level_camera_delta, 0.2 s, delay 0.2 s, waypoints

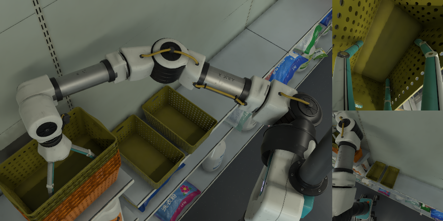R -267 975 446, 0 100 0, 74 0 -67, 175, tips 0 -89 202, 84 48 200, -84 48 199. Base. Camera 1443, 2 82 57, 100 -2 0

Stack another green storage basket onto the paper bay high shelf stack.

R500502500500500500500t500471488i509518492m491519492 B500501500
